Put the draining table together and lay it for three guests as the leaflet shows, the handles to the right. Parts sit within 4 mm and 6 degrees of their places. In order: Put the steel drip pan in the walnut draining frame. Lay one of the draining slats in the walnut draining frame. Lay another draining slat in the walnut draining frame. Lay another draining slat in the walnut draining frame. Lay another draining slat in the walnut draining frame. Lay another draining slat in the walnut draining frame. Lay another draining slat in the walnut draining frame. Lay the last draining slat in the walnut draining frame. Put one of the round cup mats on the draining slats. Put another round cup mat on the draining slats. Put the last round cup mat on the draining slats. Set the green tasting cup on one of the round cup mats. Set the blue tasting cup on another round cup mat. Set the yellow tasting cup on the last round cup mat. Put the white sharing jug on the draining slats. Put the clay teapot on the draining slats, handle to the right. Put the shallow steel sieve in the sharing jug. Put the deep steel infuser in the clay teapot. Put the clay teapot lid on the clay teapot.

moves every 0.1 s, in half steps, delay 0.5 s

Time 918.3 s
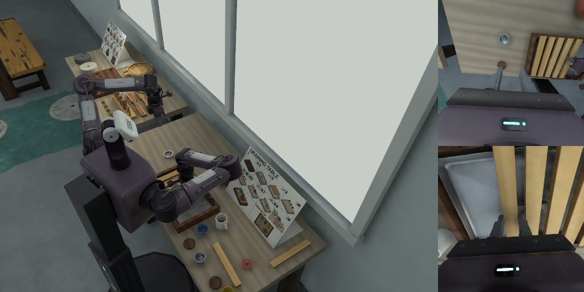C543 R462850523500600500446501584029e513749481 L419785596501600500554500416037e350709567

hold
R500476497e504482496
R504454496e506468490
R513444485e514464475
R529448467500502500513e523460456
R556458448500512500500e537464428
R577472434499524501500e544476405
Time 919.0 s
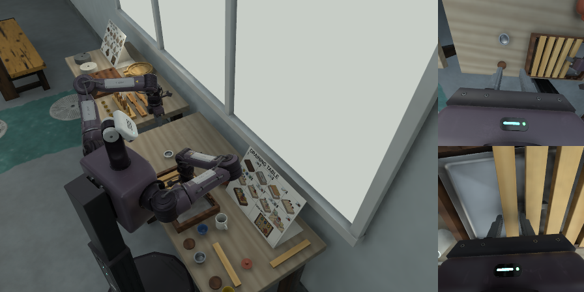C543 R461851523500600499446501584037e513750481 L419785596501600500554500416037e350709567

R581484433499542501500
R578488439499560499500
R579490441499566499500
R579492441497566500500
R586494440497566500500
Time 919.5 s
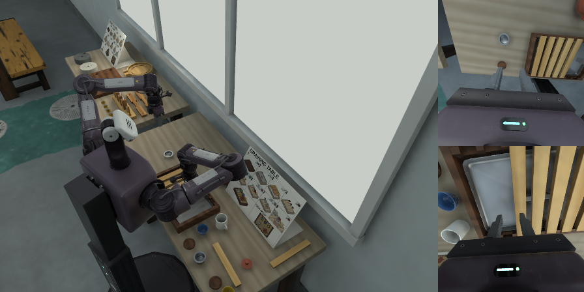C543 R469838516500600500449500586038e519740471 L419785596501600500554500416037e350709568

R588494439499566499500e500508401
R593496438499568499500e492510407
R593496438497566500500e488516411
R593496438497566500500e484518422
R596496440499566499500
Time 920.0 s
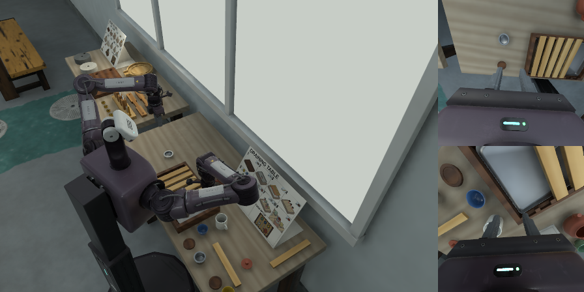C543 R489835501499600499494501600050e527740441 L420785596501600500554500416037e350709568

R594498439497566500500
R593498441497566500500
R590498444499566499500
R589498445500566500500
R587498447499566501500
